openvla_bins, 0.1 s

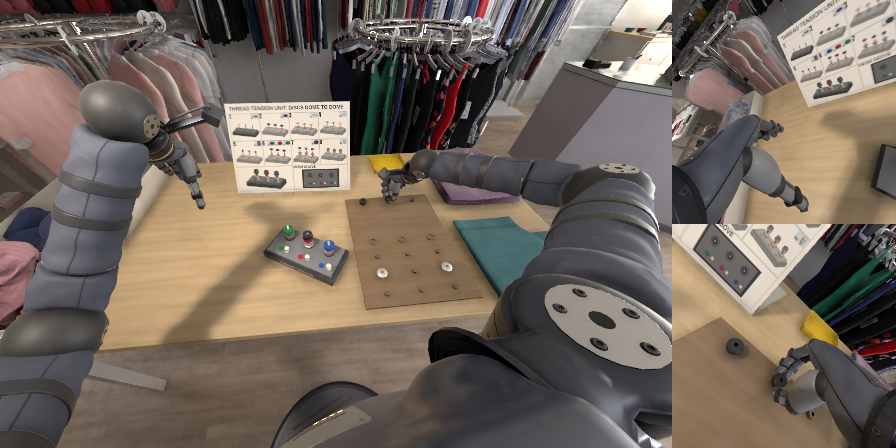R 186 -94 779, 0 67 74, -24 -72 65, 17, tips 16 32 124, 24 65 125, 6 63 124, -10 43 56, -22 42 51. L -305 -80 493, 0 67 74, 47 65 -59, 96, tips 15 12 123, 21 -106 124, 4 -106 125, -13 -107 122, -28 -104 102. Base. Camera 548, 0 -67 -74

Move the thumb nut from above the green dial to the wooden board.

128 129 129 128 128 128 6 128 128 128 128 128 128 128 128 128 128 128 128 128 128 128 128 128 128 128 128 128 255 128 128 128 128 128 128 128 128 128 128 128 128 128 128 128 128 128 128
